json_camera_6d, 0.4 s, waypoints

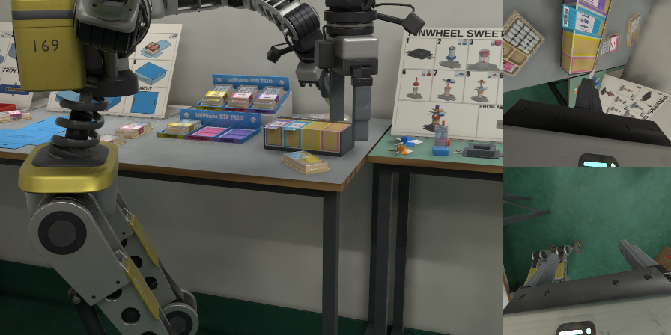R 134 -64 946, 2 96 29, 13 28 -95, 110. L 169 -172 1537, 33 59 74, 35 -80 49, 0. Base. Camera 435, -2 -96 -29
{"right": {"position": [0.134, -0.064, 0.946], "rotation": [0.991, -0.058, 0.122, 0.134, 0.282, -0.950], "gripper": 0.110}, "left": {"position": [0.169, -0.172, 1.537], "rotation": [-0.879, -0.097, 0.467, 0.348, -0.800, 0.489], "gripper": 0.000}, "base": [0.000, 0.000, 0.000]}

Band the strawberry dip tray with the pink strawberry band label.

{"right": {"position": [0.134, -0.064, 0.946], "rotation": [0.991, -0.058, 0.122, 0.134, 0.281, -0.950], "gripper": 0.110}, "left": {"position": [0.142, -0.168, 1.487], "rotation": [-0.591, -0.208, 0.780, 0.586, -0.775, 0.237], "gripper": 0.000}, "base": [0.000, 0.000, 0.000]}
